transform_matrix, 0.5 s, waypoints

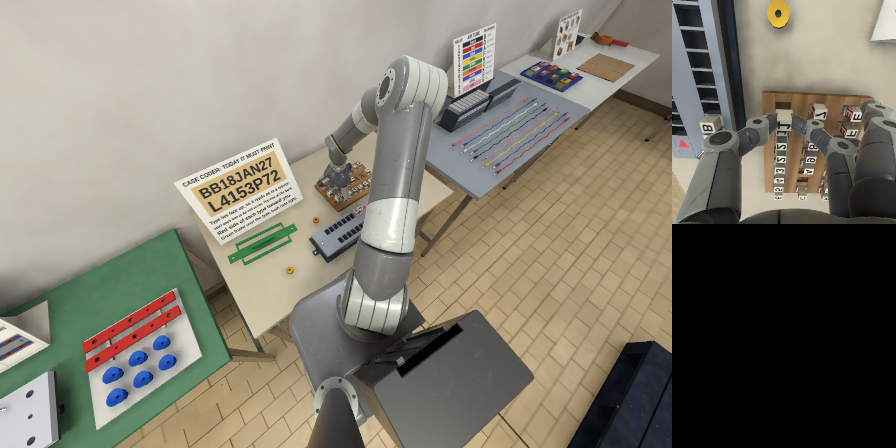R 558 -207 80, 1 0 -100, 99 13 1, 15, tips 0 -20 176, 30 106 171, 0 18 178, -30 107 170. Base. Camera 0 122 872, 46 -26 -85, -50 -87 0
matrix: -0.126 0.992 0.013 0.558 0.992 0.126 0.002 -0.207 0.001 0.013 -1.000 0.080; gripper: 0.015; thumb: 0.000 -0.020 0.176; index: 0.030 0.106 0.171; middle: 0.000 0.018 0.178; ring: -0.030 0.107 0.170
base: 0.000 0.000 0.000

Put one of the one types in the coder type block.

matrix: -0.126 0.992 0.010 0.477 0.992 0.126 0.004 -0.213 0.003 0.010 -1.000 0.115; gripper: 0.000; thumb: 0.000 -0.011 0.173; index: 0.030 0.096 0.175; middle: 0.000 0.004 0.173; ring: -0.030 0.096 0.176
